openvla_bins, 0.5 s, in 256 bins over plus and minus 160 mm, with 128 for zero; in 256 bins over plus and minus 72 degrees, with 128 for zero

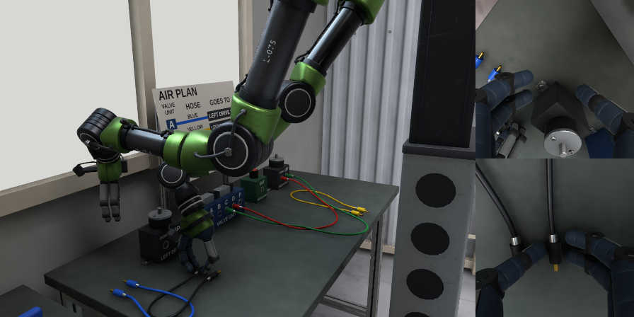R -96 269 950, 1 97 25, -80 -14 58, 20, tips 0 -18 144, 12 19 145, -12 19 145. L -316 134 987, 1 97 26, -15 -25 96, 45, tips 0 32 146, 12 -30 147, -12 -30 147. Base. Camera 516, -2 -97 -25

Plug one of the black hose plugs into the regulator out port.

128 129 128 128 128 128 35 128 131 129 128 125 129 128 124 129 128 128 128 128 128 128 91 128 128 128 128 128 128 128 128 128 128 128 128
